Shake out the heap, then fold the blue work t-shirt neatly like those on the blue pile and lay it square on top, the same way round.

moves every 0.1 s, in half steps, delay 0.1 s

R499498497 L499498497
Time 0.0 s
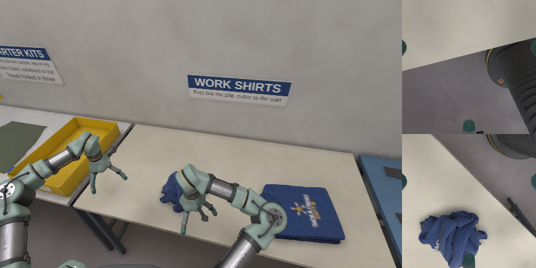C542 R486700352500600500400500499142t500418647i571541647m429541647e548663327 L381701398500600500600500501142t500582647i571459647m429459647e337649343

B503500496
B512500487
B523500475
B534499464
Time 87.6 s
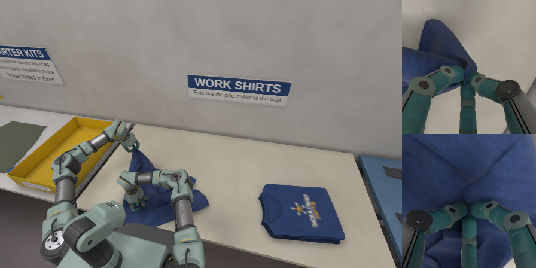C542 R406759395500600500404500473006t500489647i509505647m490506647e472683376 L389722471502594534448472581000t500504647i512494649m494495648e344675396

Rt500506499i494497499m505497499
Rt500506500i494496499m505497500
Rt500506499i494496498m506496499
Rt500506499i494496498m506496499
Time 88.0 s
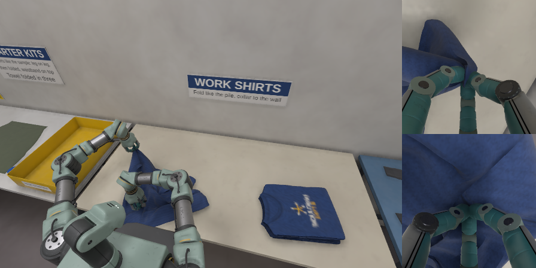C542 R406759395500600500404500473000t500494648i506504649m493504648e472683376 L389722471502594534448472581000t500504647i512494649m494495648e344675396

Ri493496496m506496496
Rt500511495i486492492m513492492
Rt500516491i480488487m519489487
Rt500517490i478487485m521488486
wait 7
R502486497
R502474497
R502464497
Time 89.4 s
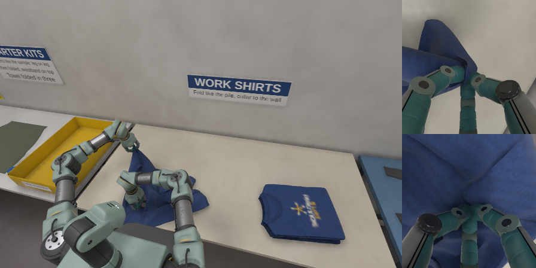C542 R406759395500600500404500473000t500495648i505504649m494504648e472683376 L389722471502594534448472581000t500504647i512494649m494495648e344675396

R501464498
R501472498
hold
hold
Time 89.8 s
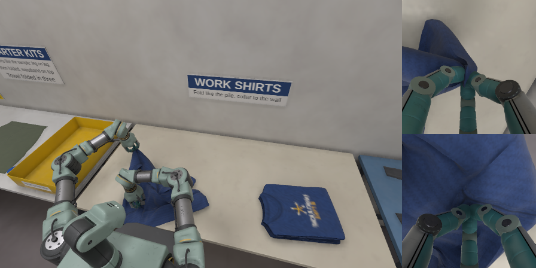C542 R406754395500600500404500473000t500495648i505504649m494504648e472680376 L389722471502594534448472581000t500504647i512494649m494495648e344675396

Rt500501499i498498498m502498498
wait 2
Rt500503498
Rt500502498
Rt500493499i505502498m496502499
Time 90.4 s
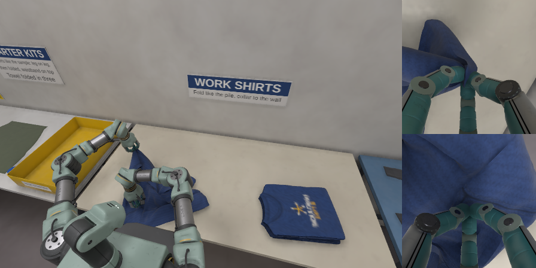C542 R406753395500600500404500473000t500493648i507505649m493505648e472679376 L389722471502594534448472581000t500504647i512494649m494495648e344675396

Rt500485499i516508499m485509499
Rt500476499i521512498m479512498
Rt500479499i519511499m481511499
hold
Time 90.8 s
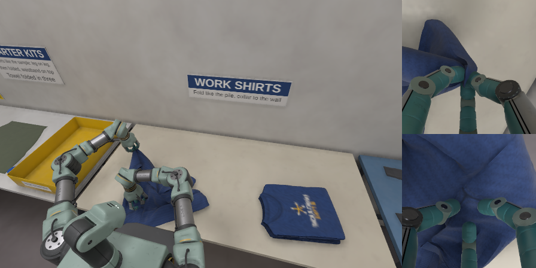C542 R406753395500600500404500473033t500475647i521512647m479512647e472679376 L389722471502594534448472581000t500504647i512494649m494495648e344675396

Rt500495500i505503500m495503500
hold
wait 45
R501504505500492500500
R500512512500484500500
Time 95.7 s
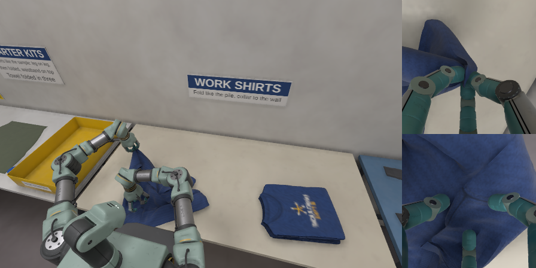C542 R406753395500600500404500473050t500467647i529517647m472517646e472679376 L389722471502594534448472581000t500504647i512494649m494495648e344675396

R500520512500482500500
R500522507500484500500
R501526503
R503526499
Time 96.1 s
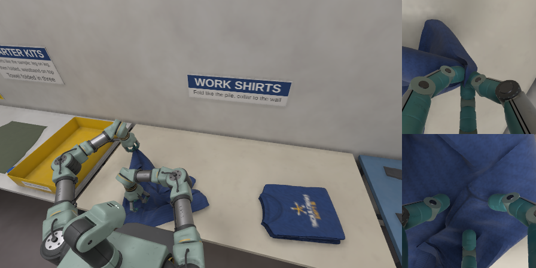C542 R406756397500600500406500465050t500467647i529517647m472517646e471681376 L389722471502594534448472581000t500504647i512494649m494495648e344675396

R502520497
hold
hold
hold
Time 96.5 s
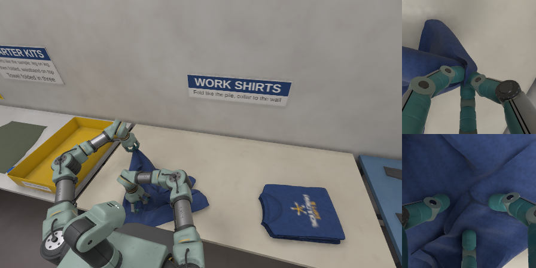C542 R406759397500600500407500463050t500467647i529517647m471517646e470683375 L389722471502594534448472581000t500504647i512494649m494495648e344675396

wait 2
Rt500504500i496498500m503498500
Rt500505500m504498500
Rt500505500i496497500
Rt500505500i496497500m504498500
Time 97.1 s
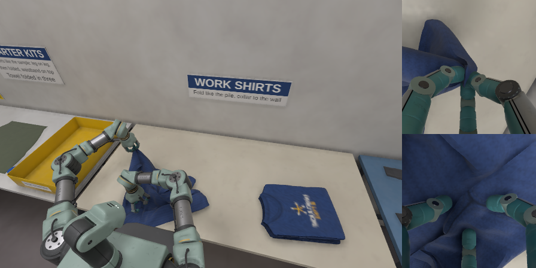C542 R406760397500600500407500463044t500470647i526515647m474515646e470683375 L389722471502594534448472581000t500504647i512494649m494495648e344675396

Rt500505500i496497500m504498500
Rt500505500i496498500m504497500
Rt500505500i495498500m504497500
Rt500505500i495498500m504497500
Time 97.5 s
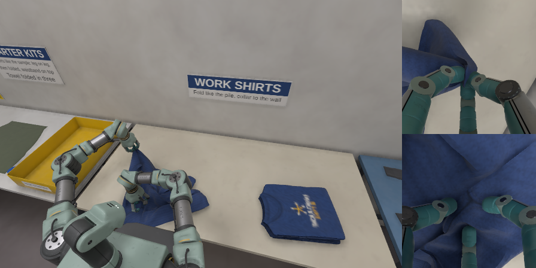C542 R406760397500600500407500463034t500476647i522513647m478513646e470683375 L389722471502594534448472581000t500504647i512494649m494495648e344675396

Rt500505500i495497500m504498500
Rt500505500i495497500m504498500
Rt500505500i495497500m504498500
Rt500505500i495497500m504497500
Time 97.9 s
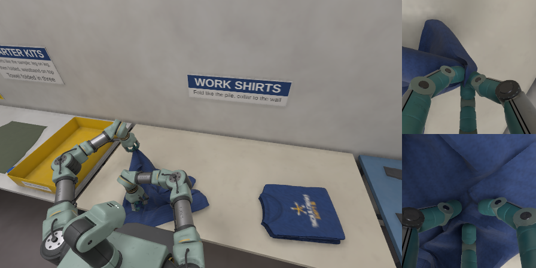C542 R406760397500600500407500463023t500482647i517510647m482511647e470683375 L389722471502594534448472581000t500504647i512494649m494495648e344675396

Rt500505500i495497500m505497500
Rt500505500i495497500m505497500
Rt500505500i495497500m505497500
Rt500505500i494496500m505497500
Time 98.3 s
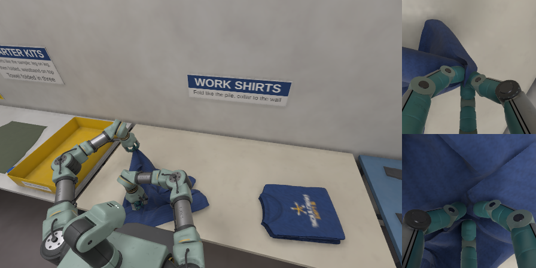C542 R406760397500600500407500463011t500488647i512507647m486508647e470683375 L389722471502594534448472581000t500504647i512494649m494495648e344675396

Rt500506500i494496499m505497500
Rt500506500i494496499m506497500
Rt500506499i493496499m506497499
Rt500507499m507496499
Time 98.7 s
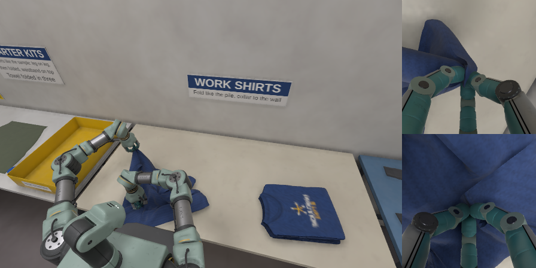C542 R406760397500600500407500463002t500492648i508505648m490506648e470683375 L389722471502594534448472581000t500504647i512494649m494495648e344675396

Rt500503498i493495498m503498498
Rt500509495i491494494m511494494
Rt500515492i484490489m517490489
Rt500519490i480488485m522487486
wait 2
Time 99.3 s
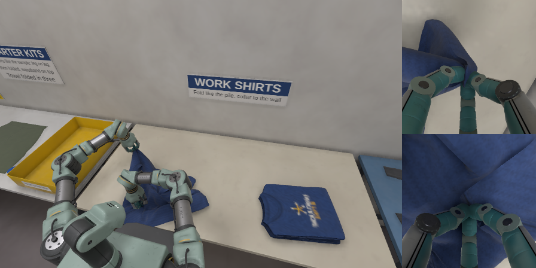C542 R406759397500600500407500463000t500494648i506504648m491506648e470683375 L389722471502594534448472581000t500504647i512494649m494495648e344675396

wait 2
R502490497
R502482497
R500476496
R500474496
R501480494
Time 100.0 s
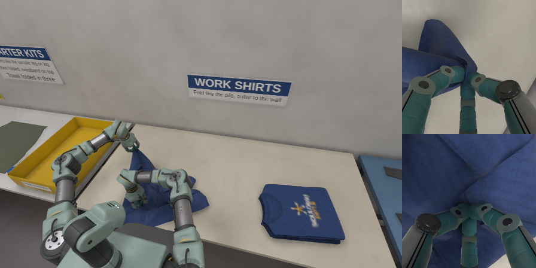C542 R406757397500600500407500463000t500494648i506504648m491506648e471682375 L389722471502594534448472581000t500504647i512494649m494495648e344675396

R500486496
hold
hold
hold
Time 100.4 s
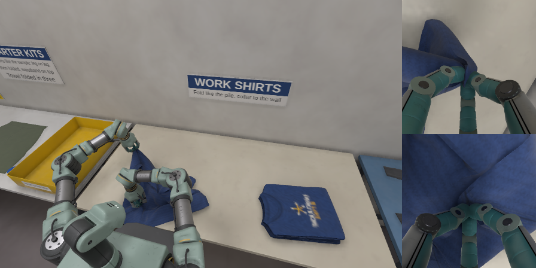C542 R405756396500600500407500463000t500494648i506504648m491506648e471681376 L389722471502594534448472581000t500504647i512494649m494495648e344675396

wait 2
Rt500516491i481489487m520488487
Rt500503495i494496493m508495493
Rt500482500i513507498m490505498
Rt500472499i523513498m480511498
Rt500473500i526516500m478513500
Rt500485499i517510501m485509501
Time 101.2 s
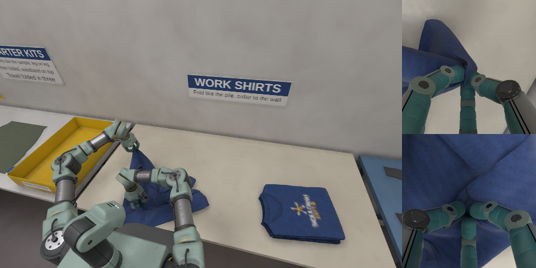C542 R405756397500600500407500463019t500480648i513507646m485508646e471681376 L389722471502594534448472581000t500504647i512494649m494495648e344675396

Rt500496499i507504500
hold
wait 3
R502506497
R501514494
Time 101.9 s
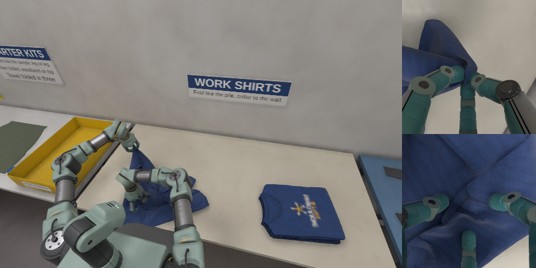C542 R405756397500600500407500463052t500466646i530517646m470517647e471681376 L389722471502594534448472581000t500504647i512494649m494495648e344675396

R501522494
R501522494
R501516494
hold
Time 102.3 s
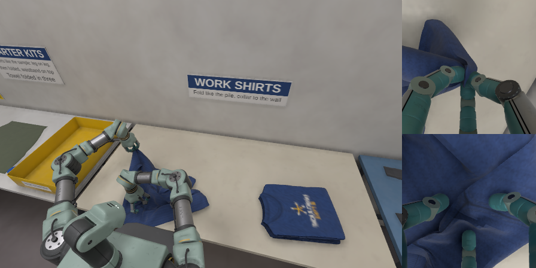C542 R405759396500600500407500463052t500466646i530517646m470517647e471683375 L389722471502594534448472581000t500504647i512494649m494495648e344675396

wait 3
R501498498
hold
R501502498m501500499
R502504497
hold
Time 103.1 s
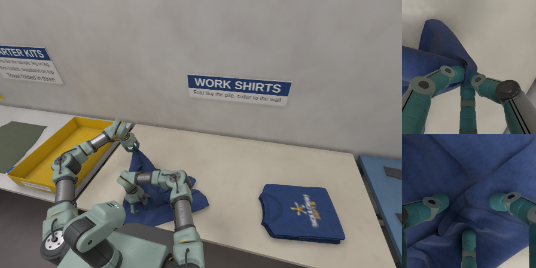C542 R405760396500600500407500463052t500466646i529517646m470517647e470684375 L389722471502594534448472581000t500504647i512494649m494495648e344675396

hold
Ri500501501m500500501
hold
Rt500504500i497498501m503498501
R501500498500498500500i496498500m504498500
Rt500504500i496498500
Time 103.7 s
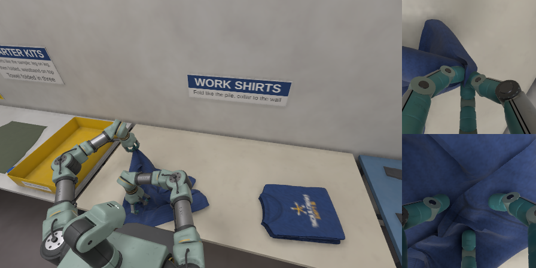C542 R405760396500600500407500463049t500468646i529516647m471516647e471684375 L389722470502594534448472581000t500504647i512494649m494495648e344675396

Rt500504500i495498500m504498500
R502502497500500500500t500504500i496498500m504498500
Rt500504500i496498500m504498500
Rt500504500i496498500m504498500
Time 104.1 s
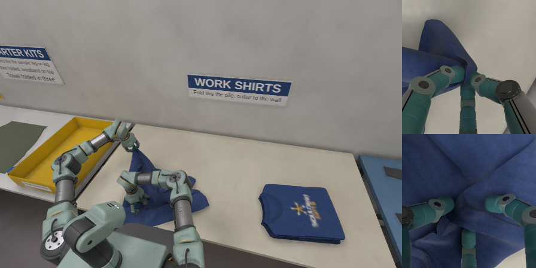C542 R405760396500600500407500463040t500473646i524514646m475514646e470684375 L389722471502594534448472581000t500504647i512494649m494495648e344675396

Rt500504500i496498500m504498500
Rt500504500i496498500m504498500
Rt500504500i496498500m504498500
Rt500504500i496498500m504498500
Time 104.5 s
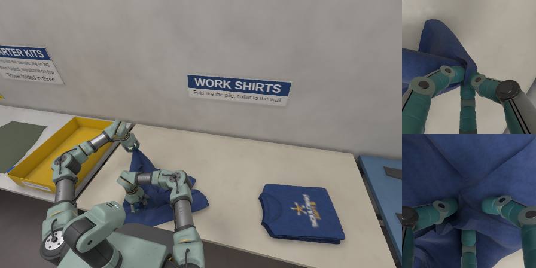C542 R405760396500600500407500463032t500477646i521512646m478512646e471684375 L389722470502594534448472581000t500504647i512494649m494495648e344675396

Rt500504500i496498500m504498500
Rt500504500i496498500m504498500
Rt500505500i496497500m504498500
Rt500505500i496497500m504498500
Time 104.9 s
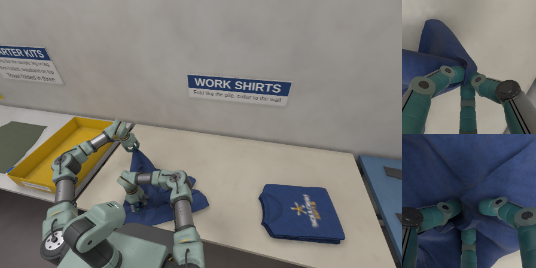C542 R405760396500600500407500463024t500481647i518510647m481510646e471684375 L389722470502594534448472581000t500504647i512494649m494495648e344675396

Rt500505500i496497500m504498500
Rt500505500i496497500m504498500
Rt500505500i495497500m505498500
Rt500506500i495497500m505498500
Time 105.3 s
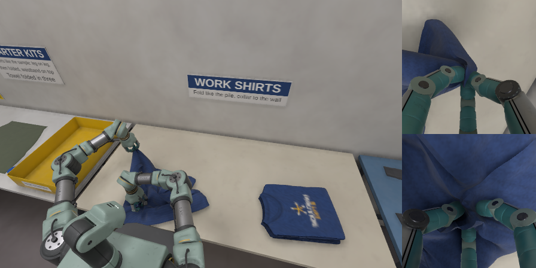C542 R405760396500600500407500463016t500486647i515508647m484509647e471684375 L389722470502594534448472581000t500504647i512494649m494495648e344675396

Rt500506500i495497500m505497500
R503502499t500507499i499499499m505497499
Rt500502499m504498499
Rt500508496i491495496m508495496
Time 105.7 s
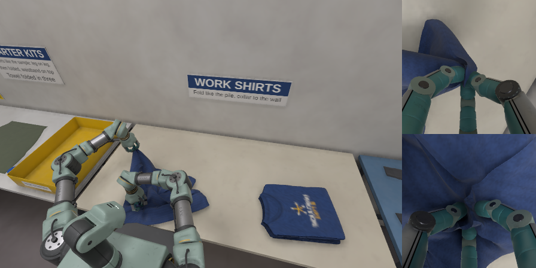C542 R405760396500600500407500463012t500490648i513508648m487508648e471684375 L389722470502594534448472581000t500504647i512494649m494495648e344675396

Rt500512493i485491492m513491492
Rt500516491i480488488m518489488
Ri482489489m517490490
hold
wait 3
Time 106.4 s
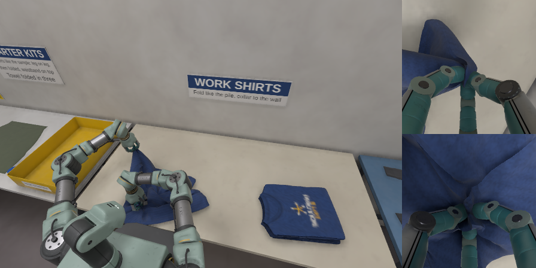C542 R405760396500600500407500463005t500492646i510506646m489507646e471684375 L389722471502594534448472581000t500504647i512494649m494495648e344675396

hold
R507472497500492500500 L499488490499504502500
R514444497500484500500 L497482482501508503500
R518420497500478500500 L495474474500512504500
R524410496500476500500 L495470469501514505500
R527410498503474499500 L495466469502516504500
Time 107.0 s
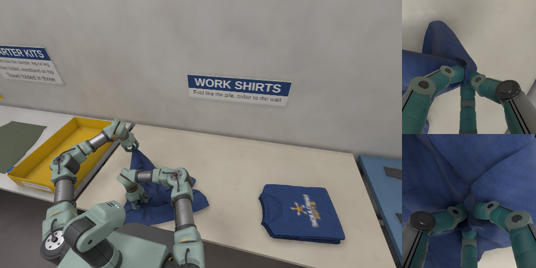C542 R406755396500600500410500457005t500492646i510506646m489506646e472679376 L388720469502594534451471582000t500504647i512494649m494495648e342674395

R533414499507474497500 L495466469502516504500
R537418501509472496500 L494466468502516504500
R545422504512472496500 L494466468505518503500
R550424507512472496500 L492466467505518503500
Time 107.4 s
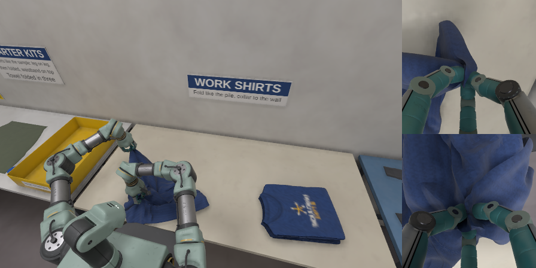C542 R411741396501600502416502445005t500492646i509506646m489506646e477669376 L388716465503594535458470586000t500504647i512494649m494495648e338671393

R557426511515472495500 L492466467505518503500
R562428514515470495500m516491490 L492464467505518503500
R567430517515470495500 L492464467505520503500
R570432519513470494500 L492462467505520503500
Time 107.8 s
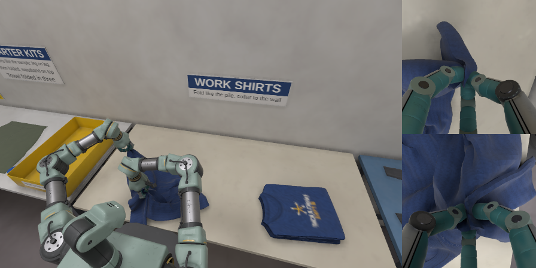C542 R419730398502599510426508433005t500492646i509506646m489506646e485659375 L386711460505593537467466588000t500504647i512494649m494495648e334669390

R572432520513472494500 L492462467505520503500
R571434522513472494500 L494460468505518503500
R569432521515472495500 L494460468505518503500
R566432521515470495500 L497460470505518503500
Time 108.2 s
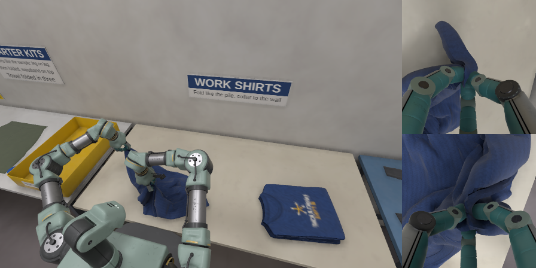C542 R429720402503598517437516424005t500492646i509507646m489506646e494650372 L385706456508592539477463590000t500504647i512494649m494495648e329667386

R565430520515472495500 L497458470505518503500
R562430521516476493500 L499458471507518504500
R560430520519480492500 L500456472510520506500
R558428521520482491500 L500456472512520507500
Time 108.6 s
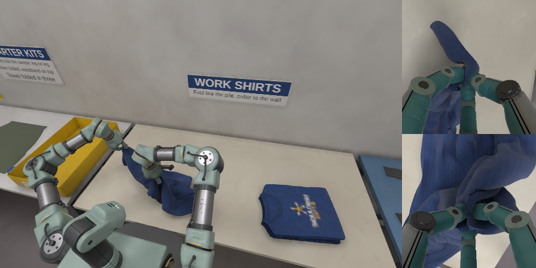C542 R439710406502597525450523417005t500492646i509507646m489506646e504642368 L384700451510591541487460591000t500504647i512494649m494495648e326665384

R557428522521484492500 L500454472514520508500
R556428524521484492500 L500452472514518508500
R554428526521486492500 L502450473514518508500
R554428526521486492500 L502448473514518508500
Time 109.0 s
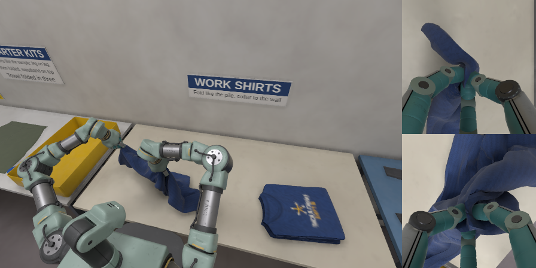C542 R448699410504593536459534415005t500492646i509507646m489505646e511635363 L384693448511588546498454589000t500504647i512494649m494495648e323662381

R554428526521486492500 L502448473512518507500
R553428528521486492500 L501446475512520507500
R552428529521486492500 L501446475512520507500
R552428529521486492500 L501444475514520508500
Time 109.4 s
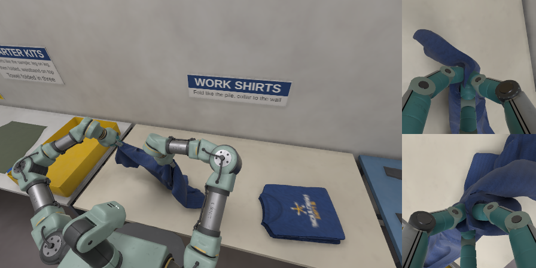C542 R456689415505588546467545417005t500492646i508507646m489505646e517630357 L384686444512585551508448585000t500504647i511494649m494495648e321659379

R550430530521486492500 L500448477514518508500
R537448520516490493500 L500460481
R522468511
L501488494
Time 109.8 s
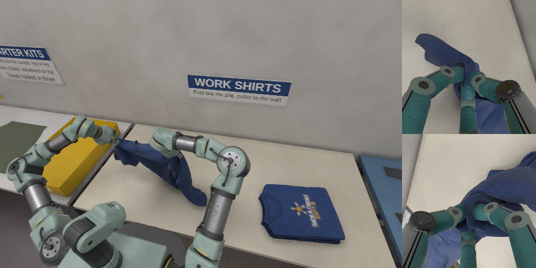C542 R463678420504583556475555420005t500492647i508507646m489505646e522626352 L384678441514582555518443580000t500504648i511494649m494495648e320657376

hold
hold
hold
hold
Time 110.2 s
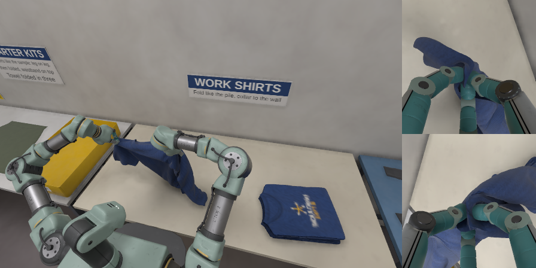C542 R464677421505582557477556421005t500492647i508507646m489505646e523626352 L384677441514582555519443580000t500504648i511494649m494495648e320656376

hold
L503496495
L505496496
hold
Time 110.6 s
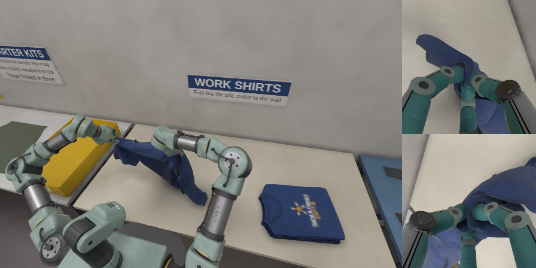C542 R464677421505582557477557421005t500492647i508507646m489505646e523625352 L384677441514582556519443580000t500504648i511494649m494495648e320656376

hold
hold
hold
hold
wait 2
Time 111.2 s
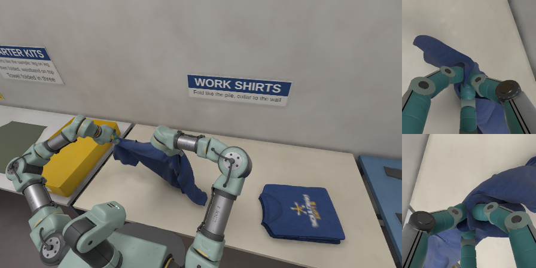C542 R464677421505582557477556421005t500492647i508507646m489505646e523625352 L384677441514582556519443580000t500504648i511494649m494495648e320656376

hold
hold
hold
hold
hold
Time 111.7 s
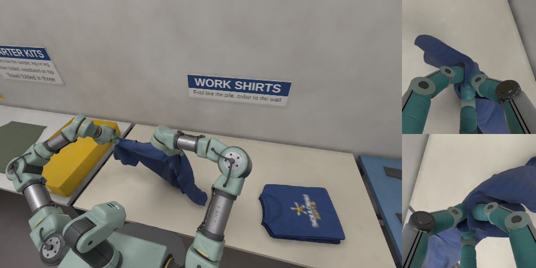C542 R464677421505582557477556421005t500492647i508507646m489505646e523626352 L384677441514582556519443580000t500504648i511494649m494495648e320656376

hold
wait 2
Rt500502497
Rt500496499
Rt500496499
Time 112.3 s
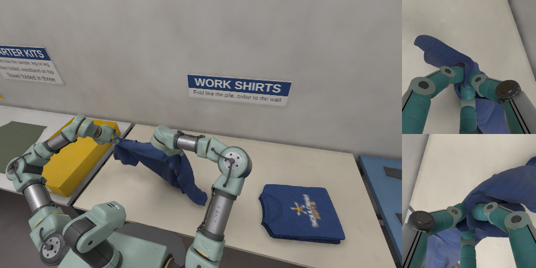C542 R464677421505582557477556421005t500490647i508506646m489504646e523625352 L384677441514582555519443580000t500504648i511494649m494495648e320656376

Rt500496499
Rt500495499
Rt500495499
Rt500494500
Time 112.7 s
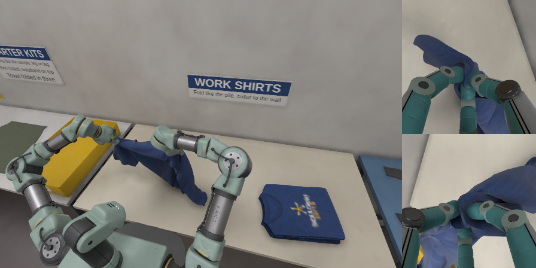C542 R464677421505582557477556421008t500482646i508501644m489500645e523625352 L384677441514582555519443580000t500504648i511494649m494495648e320656376

Rt500493501
hold
Rt500496500
hold
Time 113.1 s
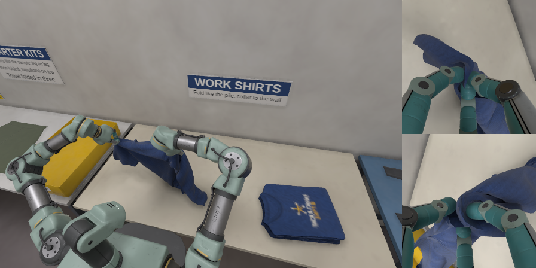C542 R464677421505582557477556421013t500474647i508500644m489499644e523625352 L384677441514582555519443580000t500504648i511494649m494495648e320656376

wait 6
Lt500482489i474515483m522514483
Lt500474482i466520472m531519472
Lt500472480i464521469m533520469
Lm533521468
Li464521469
hold
hold
hold
R510496495
R519496492
R527496490
R530496490
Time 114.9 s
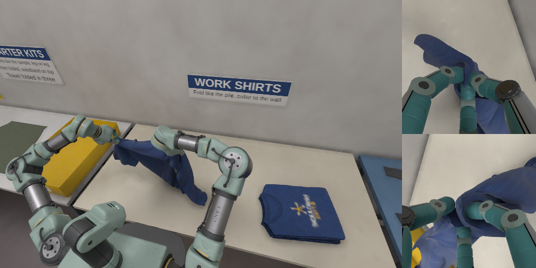C542 R465677421505582557477556421014t500473646i508500644m489499644e523626351 L384677441514582555519443580000t500504647i511494649m494495648e320656376

R532498489
R530498490
R530498490
R530496490
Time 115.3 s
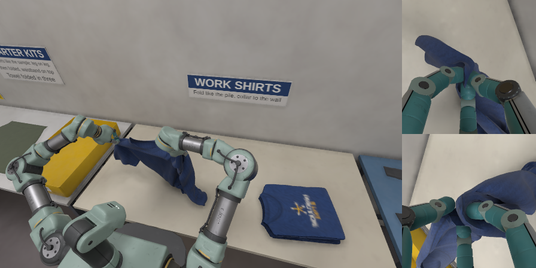C542 R469677419505582557477557421014t500473646i507500644m489499644e527626349 L385677441514582555519443580000t500504647i511494649m494495648e320656376

R530496490
R530496490
R524498491
hold
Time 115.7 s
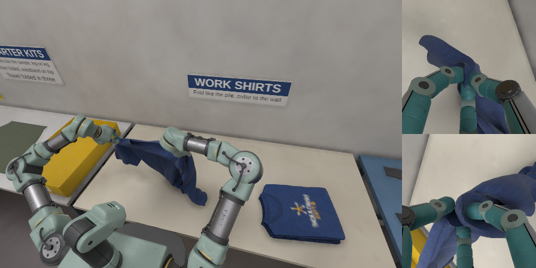C542 R474677418505582557477557421014t500473646i507500644m489499644e531626347 L385677441514582555519443580000t500503647i511494649m494495648e320656376

R508498495500500500500 L499496497
hold
hold
hold
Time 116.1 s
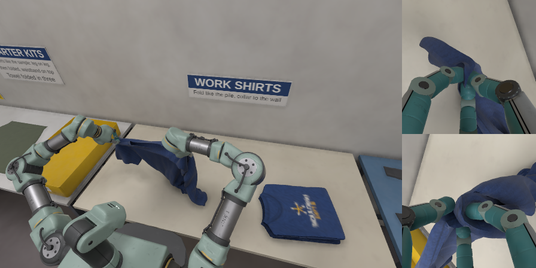C542 R475677418504582557477557421014t500473646i507500644m489498644e532627347 L385677441514582555519443580000t500503647i511494649m494495648e320656376

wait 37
Rt500501501
Rt500502500
hold
Rt500502500
Rt500502500
hold
Rt500502500
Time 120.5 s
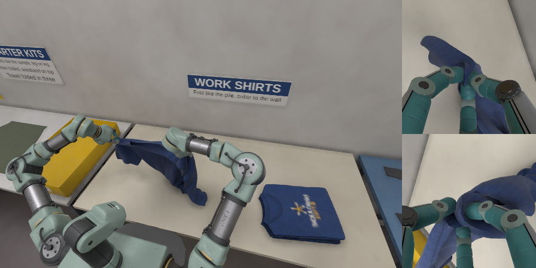C542 R475677418504582557477556421012t500476647i507500644m489498644e532627347 L384677441515582555519443580000t500504647i511494649m494495648e320656376

Rt500502500
hold
Rt500502500
Rt500502500
hold
Rt500502500
hold
Rt500502500
hold
Rt500502500m500503500
hold
Rt500502500m500503500
